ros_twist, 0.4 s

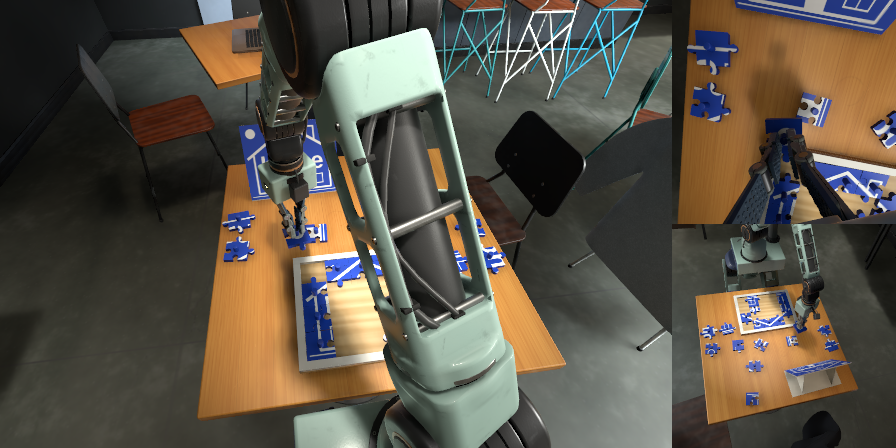R 492 138 87, 0 0 -100, 43 -90 0, 11. Base. Camera -3 123 662, 64 -10 -76, -16 -99 0

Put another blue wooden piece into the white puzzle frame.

twist: {linear: {x: -0.109, y: -0.035, z: 0.000}, angular: {x: -0.01, y: 0.01, z: 1.80}}
gripper: {position: 0.000}
cmd_vel: {linear: {x: 0.000, y: 0.000}, angular: {z: 0.000}}
